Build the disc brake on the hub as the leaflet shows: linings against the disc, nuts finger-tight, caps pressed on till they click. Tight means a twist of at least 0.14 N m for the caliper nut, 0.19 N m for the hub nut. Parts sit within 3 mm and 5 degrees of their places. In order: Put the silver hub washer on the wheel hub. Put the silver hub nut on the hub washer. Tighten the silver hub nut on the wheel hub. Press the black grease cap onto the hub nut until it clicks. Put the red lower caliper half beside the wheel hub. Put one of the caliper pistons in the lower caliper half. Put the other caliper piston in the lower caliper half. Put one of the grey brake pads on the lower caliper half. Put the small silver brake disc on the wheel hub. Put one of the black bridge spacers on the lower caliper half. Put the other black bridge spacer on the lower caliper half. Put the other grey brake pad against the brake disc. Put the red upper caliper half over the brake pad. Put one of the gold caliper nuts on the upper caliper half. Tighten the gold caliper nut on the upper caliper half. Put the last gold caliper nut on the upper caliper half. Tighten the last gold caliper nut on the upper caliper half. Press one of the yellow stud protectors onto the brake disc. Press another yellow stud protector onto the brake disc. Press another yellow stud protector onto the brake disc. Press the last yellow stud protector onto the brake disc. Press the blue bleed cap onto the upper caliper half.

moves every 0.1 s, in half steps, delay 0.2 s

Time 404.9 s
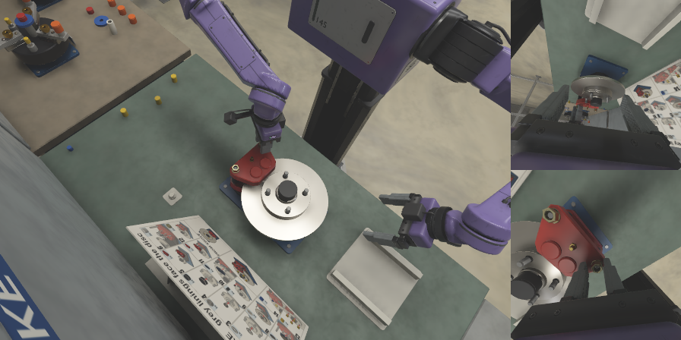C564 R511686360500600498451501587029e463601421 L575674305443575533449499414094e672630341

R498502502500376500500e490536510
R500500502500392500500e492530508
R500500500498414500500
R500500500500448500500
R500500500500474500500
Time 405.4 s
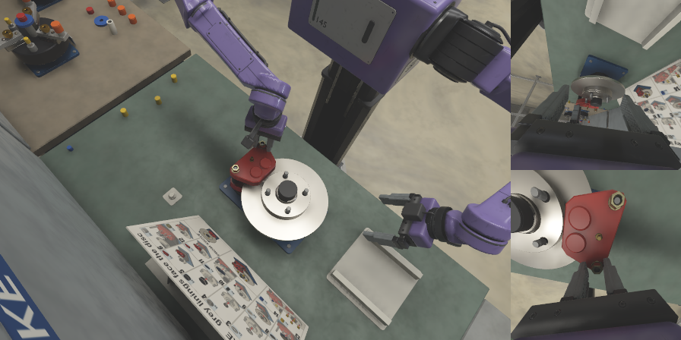C564 R511686359501600499402501519029e461608423 L575674305443575533449499414094e672630341

R500500500
R500500500500498500494
hold
R500500500500500500494
hold
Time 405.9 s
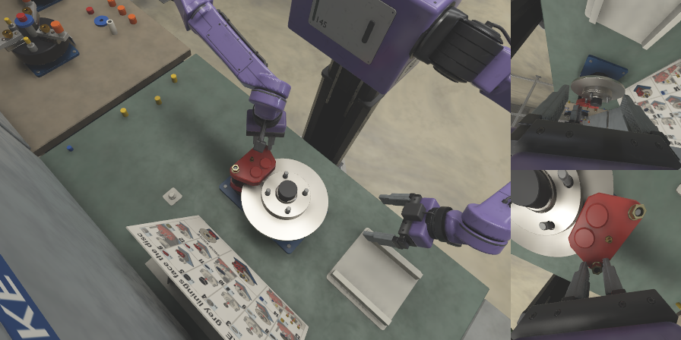C564 R512686359501600499400501502023e461609423 L576674305443575533449499414094e672630341

R502500500500500500494
hold
R504500501500504500500
R504500501500520500500
R502500500500542500500
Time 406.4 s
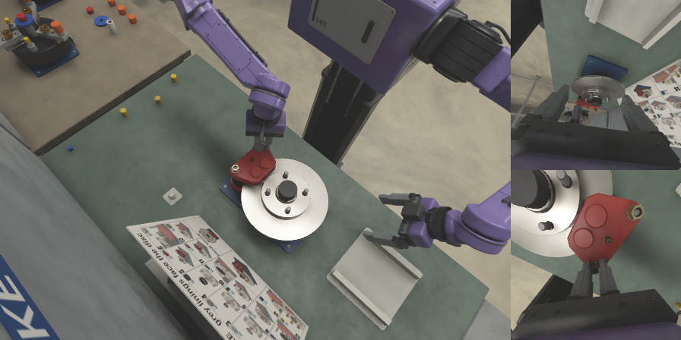C564 R511686359501600499400501502017e461609423 L575674305443575533449499414094e672630341

R504500501500572500500e503484497
R504500501500596500500e505480495
R504500499500612500500e506474493
R504500499500618500500e508468492
R504500499498622500500e510466490
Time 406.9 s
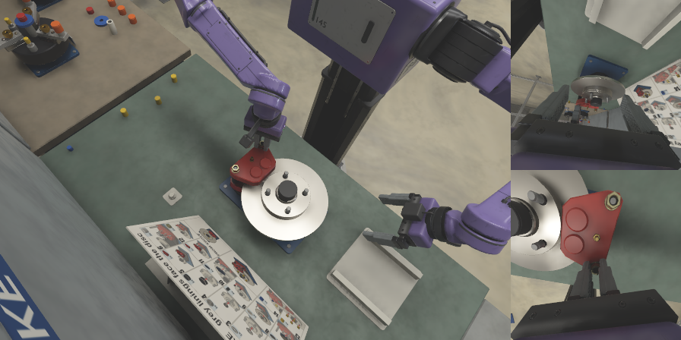C564 R510686359500600498413501550017e461605422 L575674306443575533449499414094e672630341

R506500499498622500500e512464491
R506500499500622500500e512464491
R506500499500622500500e515464489
R506500499500622500500e517464489
R507502497500622500500e519462490
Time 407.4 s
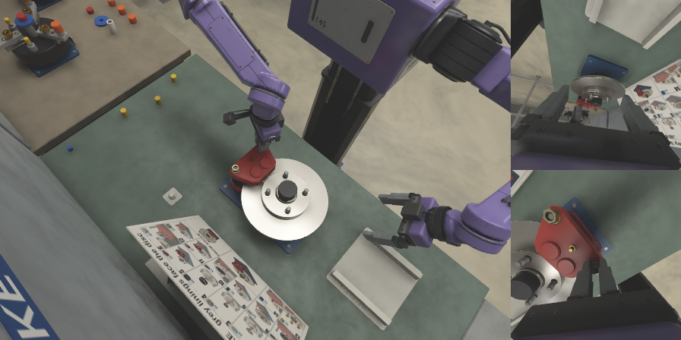C564 R510686361499600499482501598017e464598420 L575674306443575533449499414094e672630341

R507500497498622500500e521462488
R507500495498622500500e521460488
R507500495498622500500e524460487
R505500495498622498500e525460487
R505500495498622498500e527460488
